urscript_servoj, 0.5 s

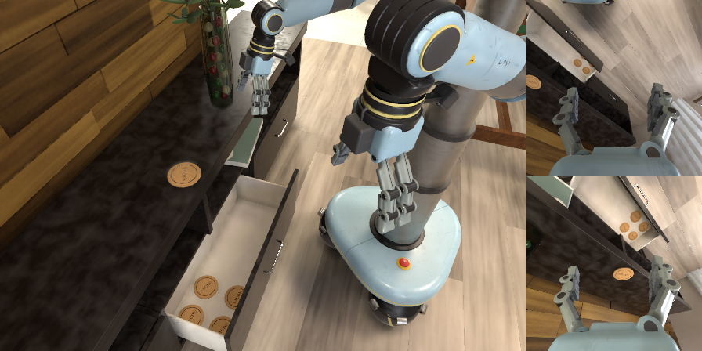R joints 5 7 78 9 -67 -3, 454 -290 769, 28 3 -96, -2 100 2, 104. L joints 26 0 88 0 -114 0, 501 241 971, 0 0 -100, 0 100 0, 104. Torso joints 592. Camera 763 475 1350, -29 -62 -73, -91 42 0
servoj([0.0899, 0.1246, 1.3642, 0.1602, -1.1718, -0.0521]) # right
rq_move(0) # right
servoj([0.4584, -0.0001, 1.5370, -0.0006, -1.9894, 0.0000]) # left
rq_move(0) # left
set_torso([0.592])

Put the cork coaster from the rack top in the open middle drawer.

servoj([0.2203, 0.0890, 0.8667, 0.2862, -0.5320, -0.2365]) # right
